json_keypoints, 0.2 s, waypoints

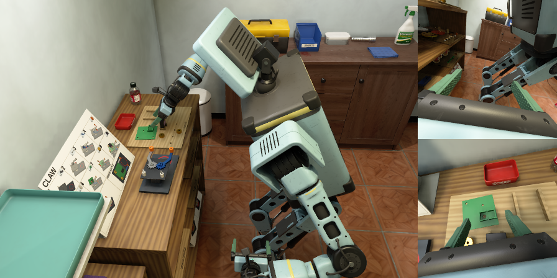R 592 -287 919, 66 1 -75, 2 -100 0, 76. L 166 287 753, -8 -96 -27, -100 8 1, 110. Base. Camera 260 990 1839, 5 -77 -63, -100 -2 -4
{"right": {"points": [513.3, -288.1, 1009.5, 591.1, -238.5, 918.9, 593.4, -334.9, 919.4]}, "left": {"points": [176.1, 402.2, 785.1, 101.2, 292.6, 753.5, 230.7, 281.7, 751.8]}, "base": [0.0, 0.0, 0.000]}

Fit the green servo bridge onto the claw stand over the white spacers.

{"right": {"points": [516.2, -287.4, 1003.2, 594.9, -240.0, 913.2, 597.1, -332.4, 913.9]}, "left": {"points": [175.8, 402.2, 785.0, 100.9, 292.6, 753.4, 230.5, 281.6, 751.7]}}
